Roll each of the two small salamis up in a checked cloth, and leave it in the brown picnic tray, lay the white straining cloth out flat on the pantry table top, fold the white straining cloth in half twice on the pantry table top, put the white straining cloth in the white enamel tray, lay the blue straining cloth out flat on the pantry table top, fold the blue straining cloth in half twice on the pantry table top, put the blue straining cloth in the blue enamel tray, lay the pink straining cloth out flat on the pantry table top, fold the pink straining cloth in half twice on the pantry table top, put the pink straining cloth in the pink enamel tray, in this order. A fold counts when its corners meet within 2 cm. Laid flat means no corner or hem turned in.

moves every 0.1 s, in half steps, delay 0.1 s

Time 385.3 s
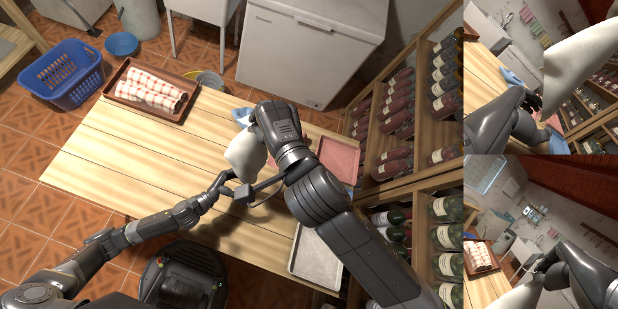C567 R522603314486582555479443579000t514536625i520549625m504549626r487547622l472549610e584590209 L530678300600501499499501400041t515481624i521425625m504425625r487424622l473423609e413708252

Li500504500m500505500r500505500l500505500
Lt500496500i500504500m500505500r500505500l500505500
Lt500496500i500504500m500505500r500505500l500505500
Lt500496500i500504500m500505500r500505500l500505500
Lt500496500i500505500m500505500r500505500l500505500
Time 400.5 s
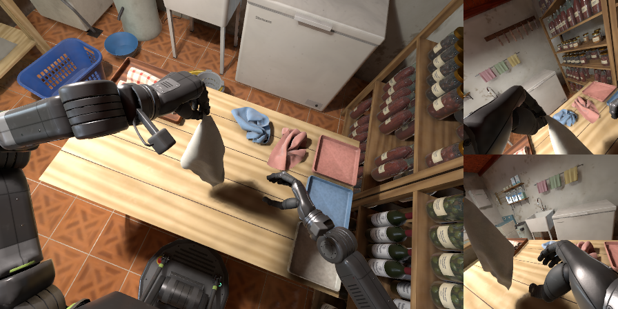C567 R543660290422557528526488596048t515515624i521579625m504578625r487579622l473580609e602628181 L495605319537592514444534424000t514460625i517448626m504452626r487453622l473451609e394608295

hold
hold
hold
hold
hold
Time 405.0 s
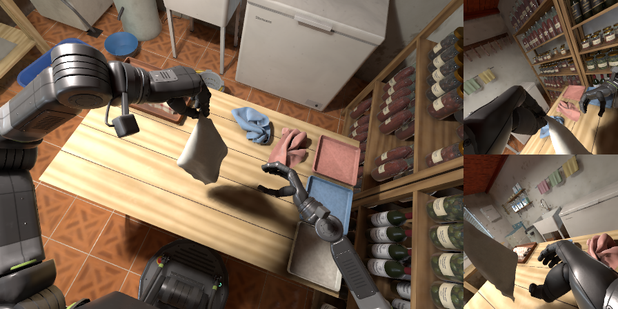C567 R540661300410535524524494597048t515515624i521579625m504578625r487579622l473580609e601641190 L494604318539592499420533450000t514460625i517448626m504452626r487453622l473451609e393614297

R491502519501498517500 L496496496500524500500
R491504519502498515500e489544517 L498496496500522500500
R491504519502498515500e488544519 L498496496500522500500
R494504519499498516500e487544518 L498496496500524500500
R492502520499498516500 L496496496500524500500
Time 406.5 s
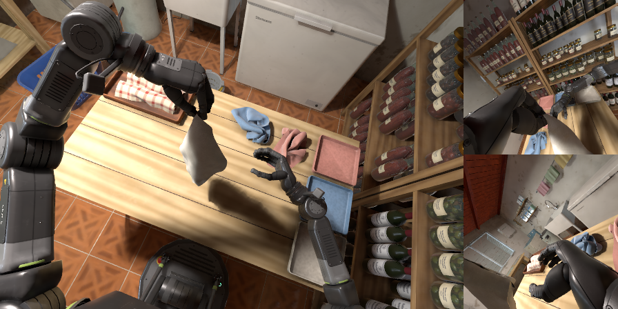C567 R536664313402500521521500598048t515515624i521579625m504578625r487579622l473580609e591668203 L493602316533592480406533497000t514460625i517448626m504452626r487453622l473451609e404617300

hold
hold
hold
hold
hold
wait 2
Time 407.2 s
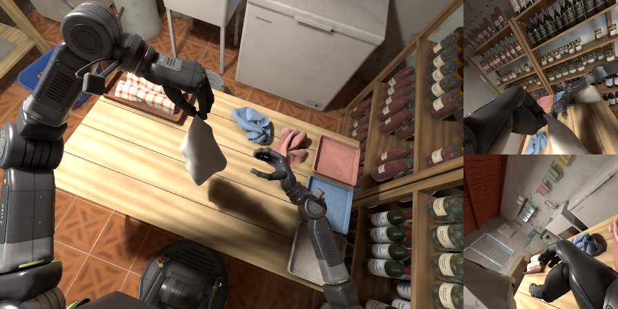C567 R536664313402500521521500598048t515515624i521579625m504578625r487579622l473580609e591668203 L493602316533592480406533497000t514460625i517448626m504452626r487453622l473451609e404617300

hold
hold
hold
hold
hold
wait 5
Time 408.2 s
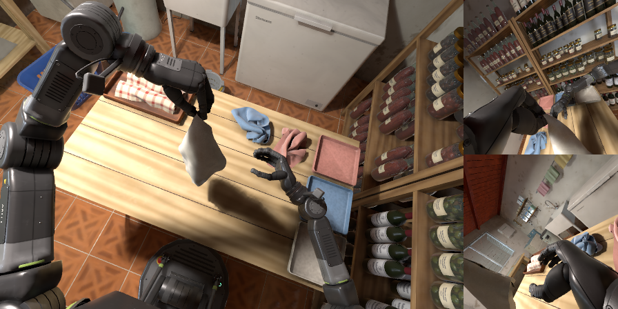C567 R536664313402500521521500598048t515515624i521579625m504578625r487579622l473580609e591668203 L493602316533592480406533497000t514460625i517448626m504452626r487453622l473451609e404617300

hold
hold
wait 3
R486494498500502506500t500504500i500497500m500497500r500497500l500498500 L497492497
R474492498502502510500t500505500i500495500m500495500r500495500l500496500e486526501 L497486497
R463488496504504517500t500505500m500495500r500495500e475544501 L498478496
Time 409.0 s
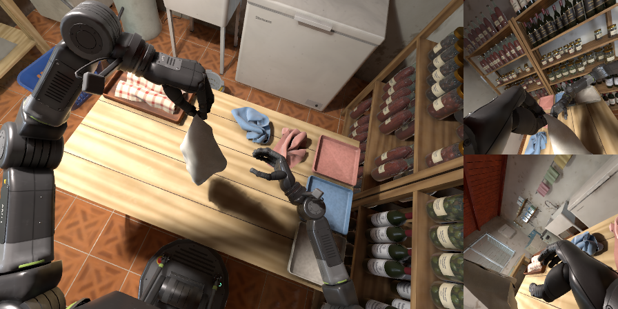C567 R534663313402498521521500598045t515517625i521577625m504577625r487577622l473579609e591668203 L493602316533592480406533497000t514460625i517448626m504452626r487453622l473451609e404617300

R456486495506504520500t500505500i500496500m500495500r500495500l500496500e467552500 L500476497
R450486495507504522500t500501500i500499500m500499500l500496500e462558500 L500474497
R452486496507504522500t500505499i500497500m500499500e456558503 L499474499
R452486496505506521500t500501500i500499500m500499500r500499500l500499500e451560503 L497474500
R453484498505506521500t500504499i500499500l500499500e446558505 L497472497
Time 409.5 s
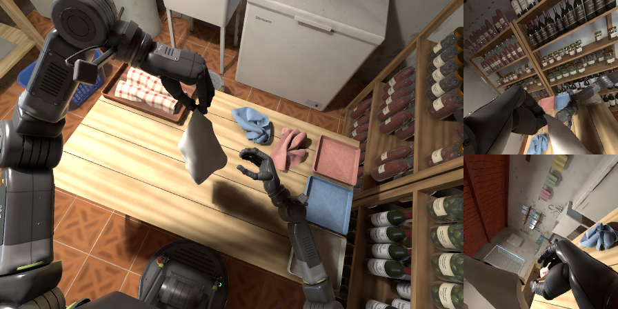C567 R524660313405482524524500597036t515522624i521573625m504572625r487572622l473574609e582681203 L493597316533592480406533497000t514460625i517448626m504452626r487453622l473451609e406613299

R450484498507506522500t501511498i500495499m500496499e442558507 L498474496
R453486498507504522500t500502500i500499500m500499500e442550507 L500474497
R463488496504504517500t500506499i500496500m500498500e455538505 L499480499
R476490497503502511500t499494502i500501501m500501501e469524501 L499486499
Rt499495501m500501500e483512501 L500492497
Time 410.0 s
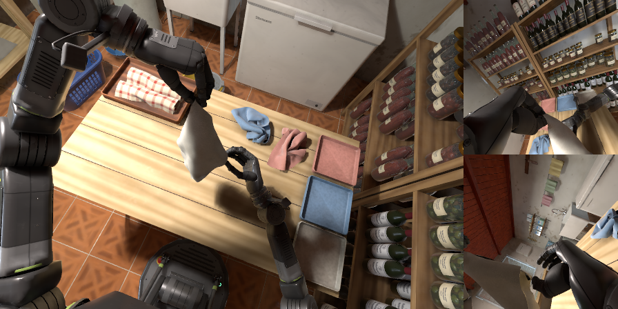C567 R513656313411463527529500596025t516529623i521569625m504569625r487571622l473573609e569694204 L493590316533592480406533497000t514460625i517448626m504452626r487453622l473451609e409609298

R496496499500500503500i500502500
L500498497
hold
hold
hold
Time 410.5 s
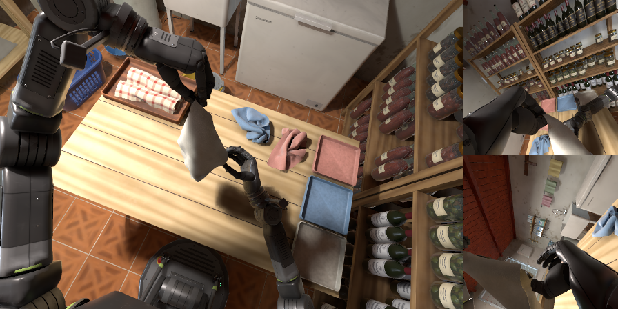C567 R512656313412461527529501596032t515524625i521570625m504570625r487571622l473573609e567695204 L493590316533592480406533497000t514460625i517448626m504452626r487453622l473451609e409608298

hold
hold
R492494500
R482492502
R473488505
R468484508
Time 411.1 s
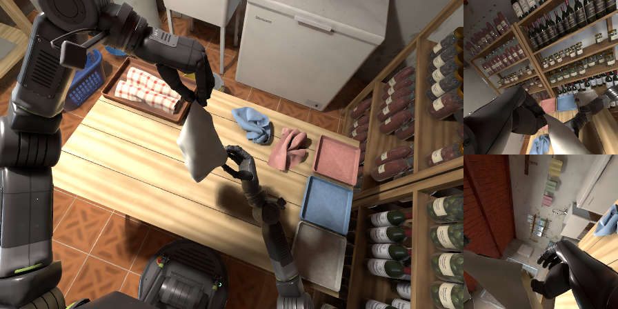C567 R510655313412461527529501596032t515524625i521570625m504570625r487571622l473573609e567695205 L493590316533592480406533497000t514460625i517448626m504452626r487453622l473451609e409608298

R465482508
R465484508
R473488505
R482490502
hold
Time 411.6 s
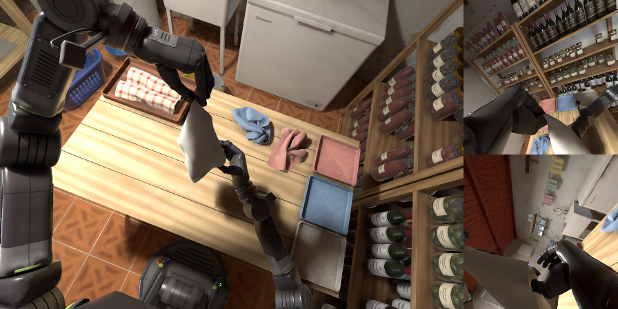C567 R502652316412461527529501596032t515524625i521570625m504570625r487571622l473573609e566693211 L493590316533592480406533497000t514460625i517448626m504452626r487453622l473451609e409608298

R497496497
hold
hold
hold
hold
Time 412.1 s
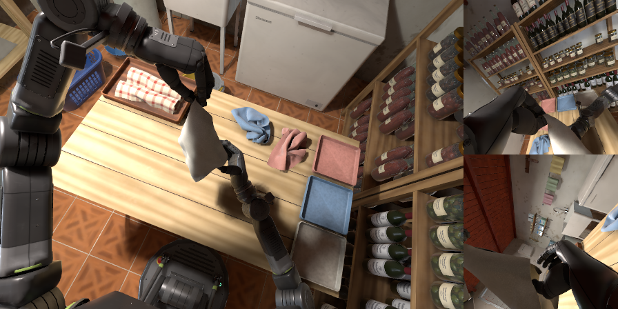C567 R501651316412461527529501596032t515524625i521570625m504570625r487571622l473573609e566693211 L493590316533592480406533497000t514460625i517448626m504452626r487453622l473451609e409608298

R501498499
R503498497
hold
hold
hold
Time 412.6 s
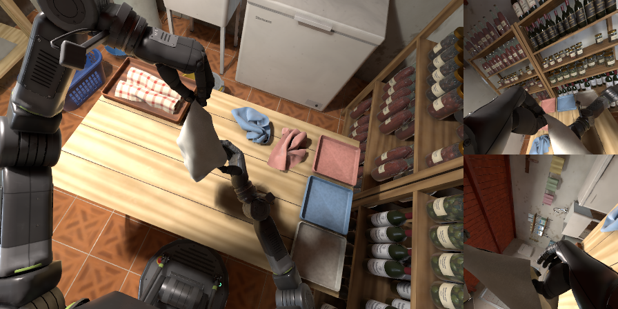C567 R502651316412461527529501596032t515524625i521570625m504570625r487571622l473573609e566693211 L493590316533592480406533497000t514460625i517448626m504452626r487453622l473451609e409608298

hold
Rt500503500i500499500m500498500r500498500l500498500
Rt500506500i500496500m500495500r500495500l500496500
Rr500495500l500496500
Rt500505500i500496500m500495500r500495500l500495500
Rt500505500i500496500m500495500r500495500l500495500
Ri500496500m500495500r500495500l500495500
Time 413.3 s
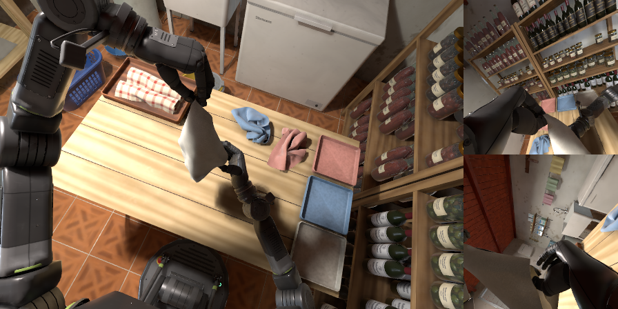C567 R502651316412461527529501596020t515530625i521566625m504565625r487565622l472567609e566693211 L493590316533592480406533497000t514460625i517448626m504452626r487453622l473451609e409608298

Rt500505500i500496500m500495500r500495500l500494500
Rt500505500i500496500m500495500r500495500l500494500
Rt500505500i500496500m500495500r500495500l500494500
Rt500505500i500495500m500495500r500495500l500494500
Rt500505500i500495500m500495500r500495500l500494500
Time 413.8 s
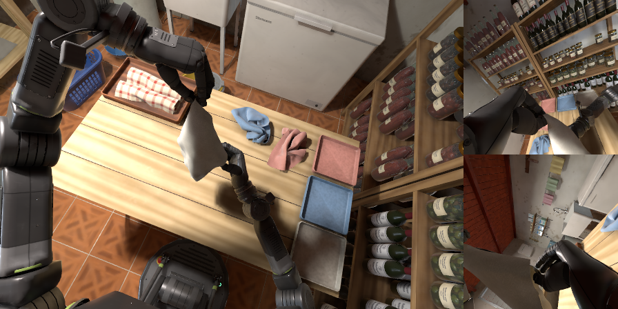C567 R502651316412461527529501596006t515537625i521560625m504557625r487557622l472558610e566693211 L493590316533592480406533497000t514460625i517448626m504452626r487453622l473451609e409608298

Rt500505500i500495500m500495500r500495500
Rt500506500i500495500m500495500r500494500l500494500
Rt500506500i500495500m500495500r500494500l500495500
Rt500507499i500493499m500494499
Rt500503499i500492498
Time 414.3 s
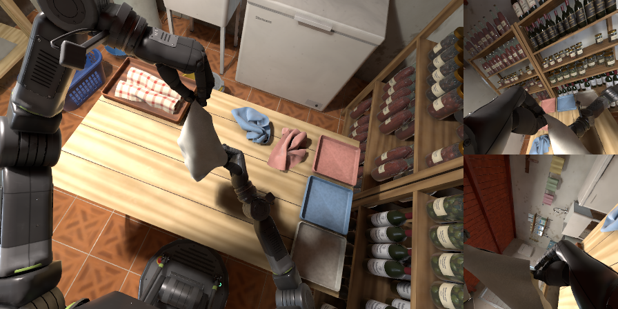C567 R502651316412461527529501596000t515541626i521555627m504552627r487549622l472550610e566693211 L493590316533592480406533497000t514460625i517448626m504452626r487453622l473451609e409608298

Rt501511497i500494498m501497498
Rt502520494i499491497m501495497r500499500
Rt503528490i498488495m501493496
Rt504528489i498487495
Ri499489495
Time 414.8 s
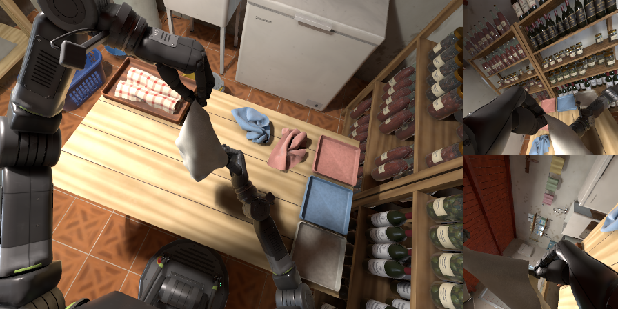C567 R502651316412461527529501596000t514547625i521551626m504550626r487547622l472549610e566693211 L493590316533592480406533497000t514460625i517448626m504452626r487453622l473451609e409608298

hold
hold
hold
hold
Rt503520491
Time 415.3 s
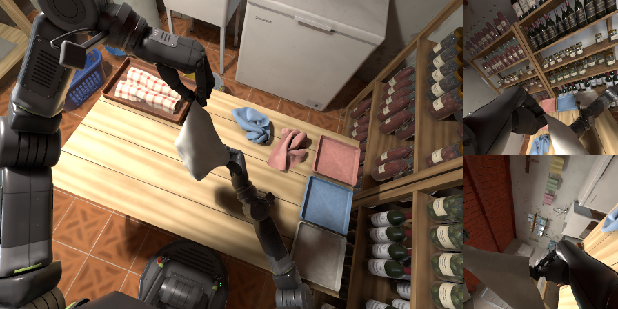C567 R502651316412461527529501596000t515550624i523553626m503550626r487547622l472549610e566693211 L493590316533592480406533497000t514460625i517448626m504452626r487453622l473451609e409608298

hold
hold
hold
hold
hold
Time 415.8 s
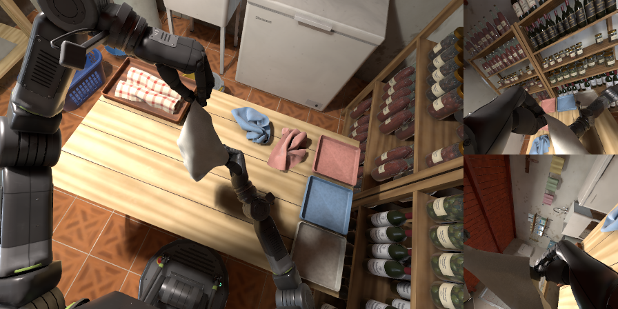C567 R502651316412461527529501596000t515552623i523553626m503549626r487547622l472549610e566693211 L493590316533592480406533497000t514460625i517448626m504452626r487453622l473451609e409608298

hold
hold
hold
R506492503500500497500 L497500500501496499500
R513488509498500493500 L493502505501490499500
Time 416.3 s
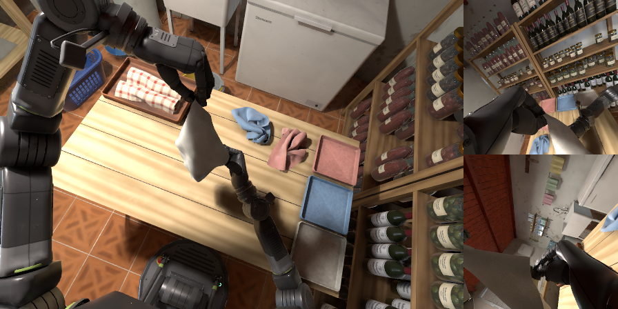C567 R502651316412461527529501596000t515553622i523553626m503549626r487547622l472549610e566693211 L493590316533592480406533497000t514460625i517448626m504452626r487453622l473451609e409608298

R522484518498500487500 L491504510503484500500
R524484522495500485500 L489506512501482501500
R526482522495500485500 L489506512503480500500
R526480522495500485500 L489506512503480500500
R526482522495500485500 L489506512503478500500
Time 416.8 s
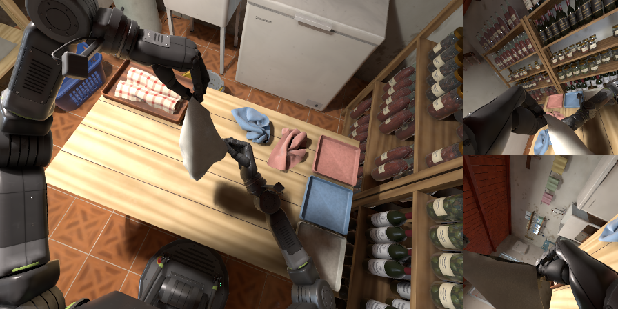C567 R507648321408472528529500596000t514554622i523552626m503549626r487547622l472549610e576681216 L491592319536592487407533484000t514460625i517448626m504452626r487453622l473451609e404610298

R525480520495500485500 L489506512503480500500
R522486515497500489500 L490506507503484500500
R516488509497500492500 L493504505500490500500
R507494504 L497500500500494500500
hold
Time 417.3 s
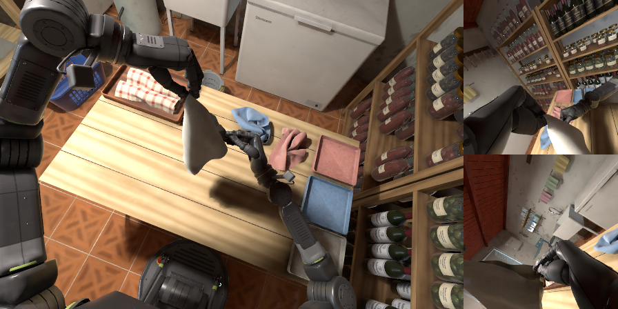C567 R512645326406483529529501596000t514554622i523552626m503549626r487547622l472549610e583668219 L489594322537593493410533471000t514460625i517448626m504452626r487453622l473451609e399611297

hold
hold
hold
hold
R497498497
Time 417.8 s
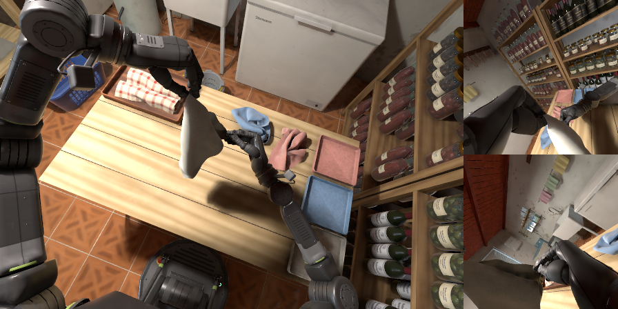C567 R513645326406483529529501596000t514554622i523551625m503549626r487547622l472549610e583667219 L489593322537593493410534471000t514460625i517448626m504452626r487453622l473451609e398611297

hold
R497498497501500499500
hold
hold
hold
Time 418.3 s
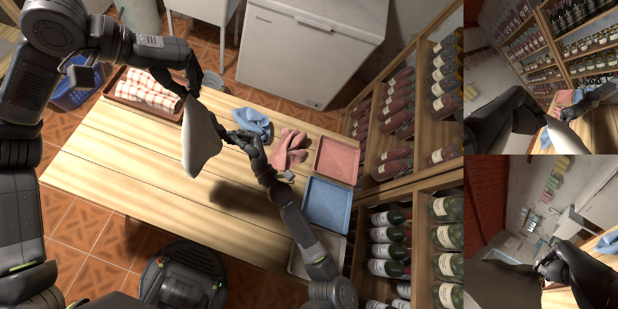C567 R512645326406483529529500596000t514555622i523551625m503549626r487547622l472549610e583667219 L489593322537593493410534471000t514460625i517448626m504452626r487453622l473451609e398611297

hold
hold
hold
hold
hold
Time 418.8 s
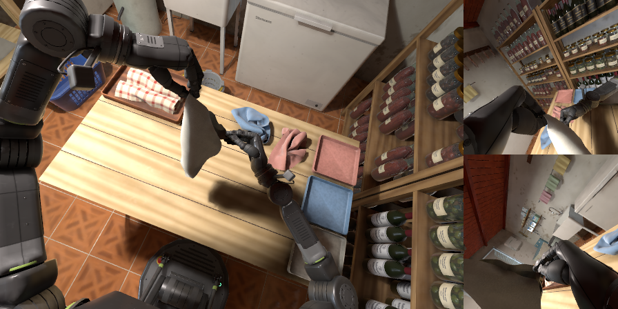C567 R512645326406483529529500596000t514555622i523551625m503549626r487547622l472549610e583667219 L489593322537593493410534471000t514460625i517448626m504452626r487453622l473451609e398611297

hold
hold
hold
hold
hold
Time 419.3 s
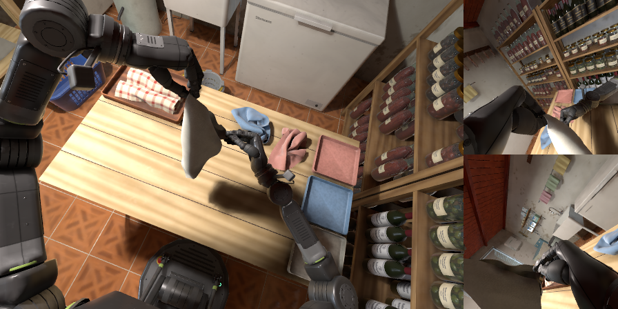C567 R512645326406483529529500596000t514555622i523550625m503549626r487547622l472549610e583667219 L489593322537593493410534471000t514460625i517448626m504452626r487453622l473451609e398611297

hold
hold
hold
hold
hold
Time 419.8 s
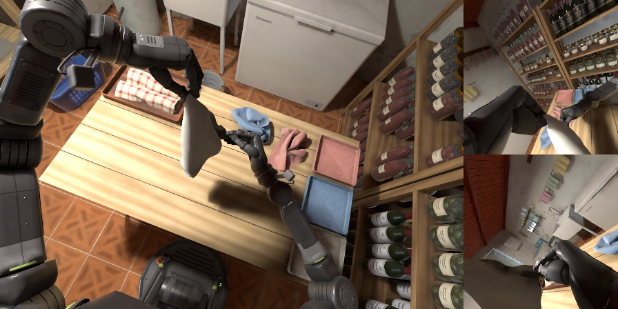C567 R512645326406483529529500596000t514555622i523550625m503549626r487547622l472549610e583667219 L489593322537593493410534471000t514460625i517448626m504452626r487453622l473451609e398611297

hold
hold
hold
hold
hold
hold
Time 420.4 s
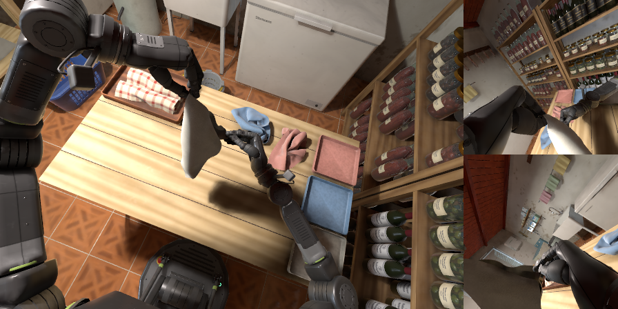C567 R512645326406483529529500596000t514555622i523550625m503549626r487547622l472549610e583667219 L489593322537593493410534471000t514460625i517448626m504452626r487453622l473451609e398611297

hold
hold
hold
hold
hold
hold
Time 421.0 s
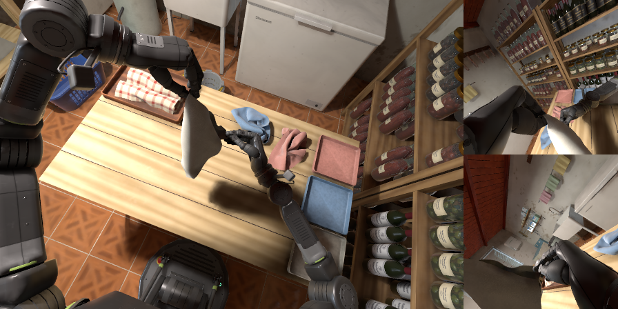C567 R512645326406483529529500596000t514556621i523550625m503549625r487547622l472549610e583667219 L489593322537593493410534471000t514460625i517448626m504452626r487453622l473451609e398611297

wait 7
Rt503513494
hold
hold
hold
hold
hold
hold
